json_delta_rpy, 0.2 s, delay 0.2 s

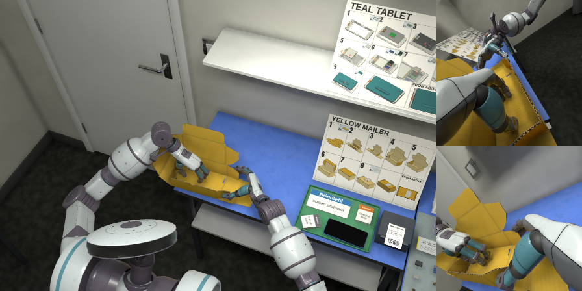R 708 -86 846, 1 91 -42, 100 -1 0, 111, tips 22 -3 152, 30 130 150, 6 128 152. L 707 90 823, 0 0 -100, 1 100 0, 52, tips 21 -21 153, 30 -94 154, 5 -94 155. Base. Camera -277 -493 2487, 56 25 -79, 34 -94 -6

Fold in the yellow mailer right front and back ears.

{"right": {"grip": 0.71, "thumb": {"thumb_x": -0.2, "thumb_y": 8.3, "thumb_z": 3.0}, "index": {"index_x": 0.0, "index_y": -9.3, "index_z": 3.6}, "middle": {"middle_x": 0.0, "middle_y": -7.7, "middle_z": 0.8}}, "left": {"thumb": {"thumb_x": 1.0, "thumb_y": -0.7, "thumb_z": 0.7}}}
